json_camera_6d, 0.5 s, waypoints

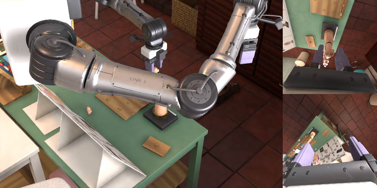R 302 -138 1275, 2 72 69, 14 69 -71, 94. L 49 -113 1669, 1 73 69, 73 -48 49, 34. Camera 1350, -2 -72 -69
{"right": {"position": [0.302, -0.138, 1.275], "rotation": [0.989, -0.111, 0.093, 0.144, 0.685, -0.714], "gripper": 0.094}, "left": {"position": [0.049, -0.113, 1.669], "rotation": [-0.687, -0.495, 0.532, 0.727, -0.477, 0.494], "gripper": 0.034}}

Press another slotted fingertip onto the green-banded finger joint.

{"right": {"position": [0.302, -0.138, 1.275], "rotation": [0.989, -0.112, 0.093, 0.145, 0.685, -0.714], "gripper": 0.094}, "left": {"position": [-0.031, -0.102, 1.678], "rotation": [-0.254, -0.666, 0.701, 0.967, -0.182, 0.177], "gripper": 0.042}}
